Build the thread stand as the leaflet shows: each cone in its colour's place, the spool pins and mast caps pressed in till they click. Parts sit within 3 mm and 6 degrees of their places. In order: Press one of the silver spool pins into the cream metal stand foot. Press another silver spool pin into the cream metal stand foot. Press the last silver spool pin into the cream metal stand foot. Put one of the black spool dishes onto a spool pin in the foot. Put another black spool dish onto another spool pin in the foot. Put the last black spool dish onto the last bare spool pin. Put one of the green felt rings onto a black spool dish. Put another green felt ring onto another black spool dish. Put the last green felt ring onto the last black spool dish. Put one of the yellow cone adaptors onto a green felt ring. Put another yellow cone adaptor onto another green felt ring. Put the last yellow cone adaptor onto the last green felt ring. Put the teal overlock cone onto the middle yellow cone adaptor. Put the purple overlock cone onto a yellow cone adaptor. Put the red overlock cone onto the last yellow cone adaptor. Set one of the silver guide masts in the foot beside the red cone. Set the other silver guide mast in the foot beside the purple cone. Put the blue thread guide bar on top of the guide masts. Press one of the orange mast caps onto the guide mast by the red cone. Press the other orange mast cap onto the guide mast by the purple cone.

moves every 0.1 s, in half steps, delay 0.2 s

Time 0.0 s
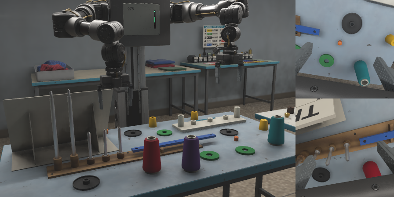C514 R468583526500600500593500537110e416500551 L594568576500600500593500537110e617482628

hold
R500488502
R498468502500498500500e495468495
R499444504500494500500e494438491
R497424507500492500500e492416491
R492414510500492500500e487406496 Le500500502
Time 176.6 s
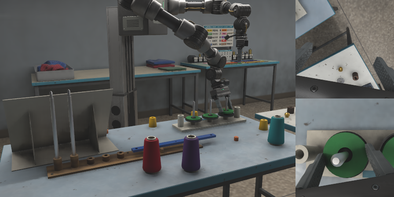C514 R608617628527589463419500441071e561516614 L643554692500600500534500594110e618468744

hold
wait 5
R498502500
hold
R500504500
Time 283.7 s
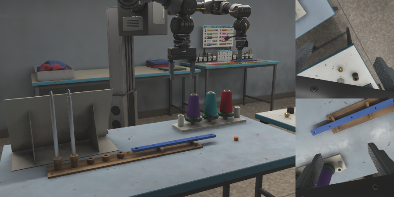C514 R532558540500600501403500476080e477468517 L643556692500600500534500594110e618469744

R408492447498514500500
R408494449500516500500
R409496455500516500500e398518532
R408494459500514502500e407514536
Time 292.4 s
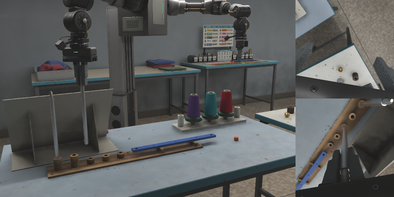C514 R448555499500600500404500527013e416456542 L643555692500600500534500594110e618469744

R607504532502488500500e539522465
R606502537500490500500
R606500538500490498500
R604500539502488500500
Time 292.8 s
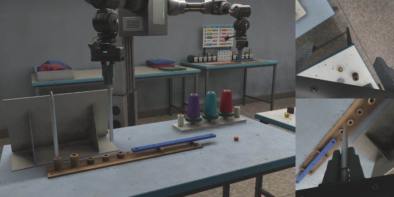C514 R471555506500600499402500518013e425460535 L643556692500600500534500594110e618469744

R607500534502488500500
R605500535500488500500
R602500537500488498500
R602498537500488498500
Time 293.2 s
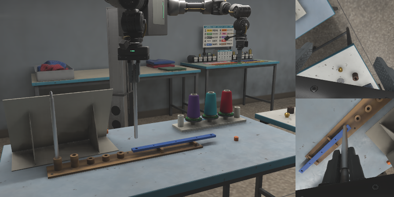C514 R494556514500600500400500510013e439465526 L643556692500600500534500594110e618469744

R606498538500486500500
R608498536500486500500
R607500532502484500500
R605502535502484500500e607514484
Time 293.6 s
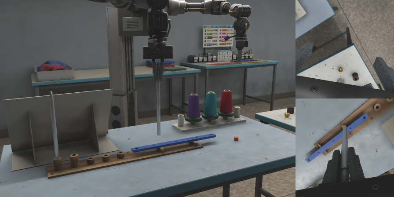C514 R516556521500600500400500500013e459471519 L642556692500600500534500594110e618469744

R605500543500486500500e614500490
R603496545498486498500e615486496
R602496547500484498500e614478503
R600496548500484498500e612470511 Le500502502
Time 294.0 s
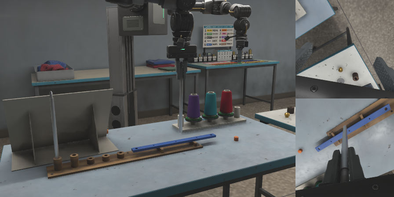C514 R539556530500600500401500488013e484472517 L643556692500600500534500594110e618469744

R598496550500484500500e613464521
R598500550500484500500e615468529
R598504552500486500500e610482536
R595504557500486498500e605480543
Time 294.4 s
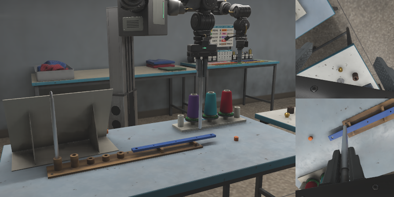C514 R561556540500600500403500476013e508465521 L643556692500600500534500594110e618469744

R589498560500484498500e598484548
R590492562500484498500
R586498564500484500500
R586494564500484500500
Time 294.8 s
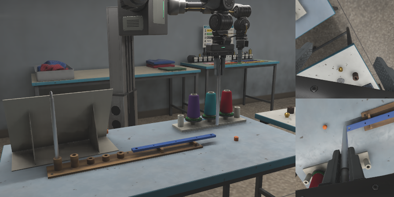C514 R584556555500600500407500464013e530462531 L643556692500600500534500594110e618469744

R584494565500486500500
R585494570500486498500
R586496574500484498500
R584494575500484498500
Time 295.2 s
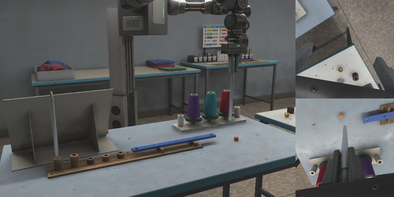C514 R602555570500600500411500454013e548463546 L643556692500600500534500594110e618469744

R582490573500486498500
R581492571500486498500
R579498568500484500500
R573502573500482500500
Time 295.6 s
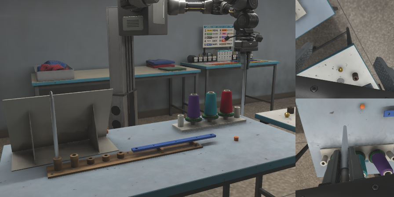C514 R618554584500600500416500445013e563464567 L643556692500600500534500594110e618469744

R569504581498482498500
R553498592498484498500e533514630
R532492602500488498500e521506608
R504490605500490498500e509494561
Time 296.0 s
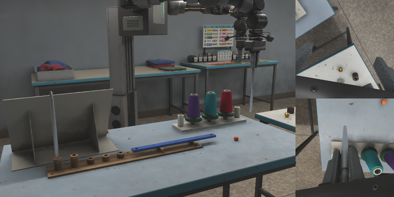C514 R633554601500600500424500435013e573467595 L643556692500600500534500594110e618469744

R477492603500492498500e502484524
R463492604500492500500e500484512
R460492598502494500500e501486516
R468506573502496502500e501500516
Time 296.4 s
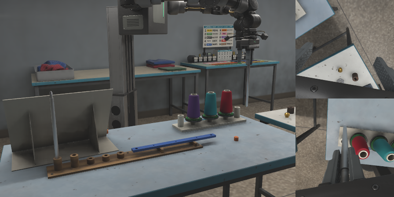C514 R630552624501600499429500430013e574465604 L643555692500600500534500594110e618468744

R484510545500496500500e498504514
R491514520500498500500
hold
R499496496
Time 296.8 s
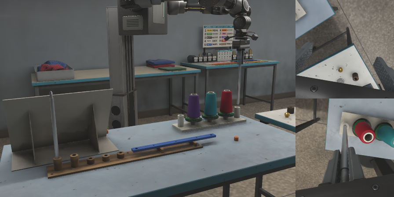C514 R625555636501600500431500428013e575466607 L643556693500600500534500594110e618469744

hold
hold
hold
hold
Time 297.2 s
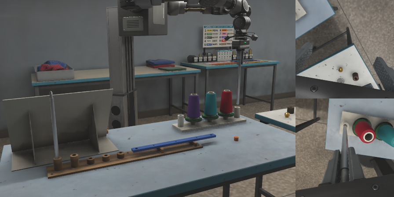C514 R625554635501600500431501428013e575465606 L643556692500600500534500594110e618469744

hold
hold
R498502498
R496506499
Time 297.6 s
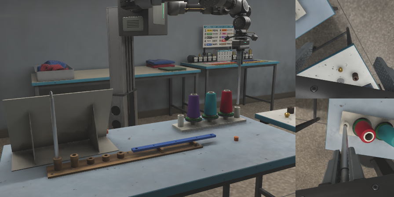C514 R625554635501600500431500428013e575465606 L643556692500600500534500594110e618469744

R496510499
R498510500500500502500
R500510500
R500510500
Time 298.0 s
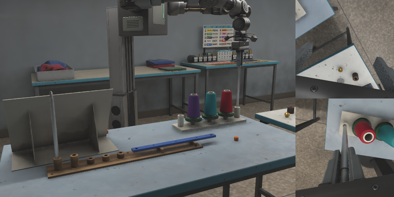C514 R625557635500600500431500428013e575467606 L643556692500600500534500594110e618469744

R500510502
R498510502
R496510501
R496510501
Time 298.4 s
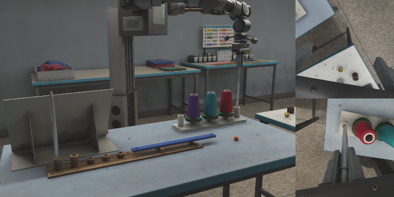C514 R625559635500600500431500428013e575469607 L643556692500600500534500594110e618469744

R498512500
R498512500
R498510500
R498510500
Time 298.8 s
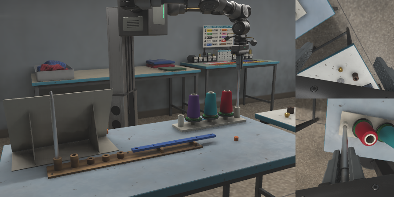C514 R625561635500600500431500428013e575470607 L643556692500600500534500594110e618469744

R498510500
R498512500
R498510500
R498510498
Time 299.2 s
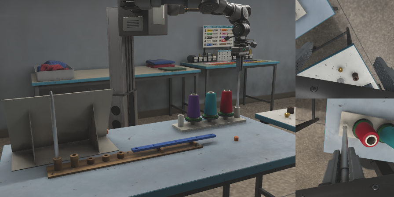C514 R625564635500600500431500428013e575472608 L643556692500600500534500594110e618469744

R498508498
R498508500
R498510500
R498510502
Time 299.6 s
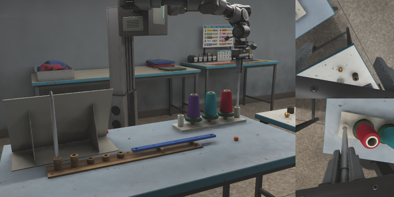C514 R625566635500600500431500428013e575474608 L643556692500600500534500594110e618469744

R498508500
R498508500
R496510499
R496512501
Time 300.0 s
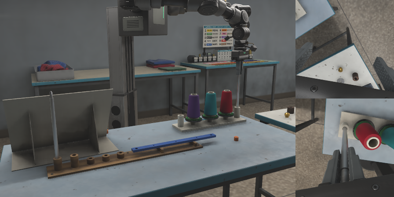C514 R625569635500600500431500428013e574476609 L643556692500600500534500594110e618469744

R496512501
R496510501
R496510501
R496512499
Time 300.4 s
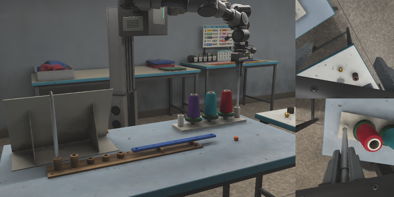C514 R625571635501600500431500428013e574477609 L643556692500600500534500594110e618469744

R496512499
R496510499
R498510500
R500498500500500500500
